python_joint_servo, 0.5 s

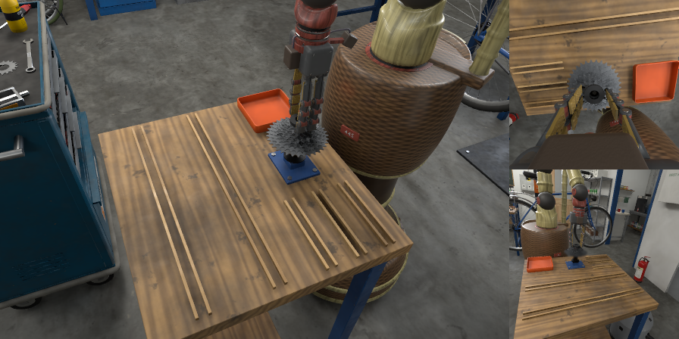R joints 1 -6 36 113 0 36 24, 440 -7 155, 0 0 -100, -42 -91 0, 51. Torso joints 255. Base. Camera 1000 391 668, -51 -48 -71, -71 71 3
arm.servo_j([0.017, -0.103, 0.631, 1.974, -0.005, 0.634, 0.424])
arm.gripper.move(0.051)
torso.move(0.255)
base.move(0.000, 0.000, 0.000)

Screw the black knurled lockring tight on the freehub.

arm.servo_j([0.020, -0.102, 0.629, 1.974, 0.001, 0.634, -0.659])
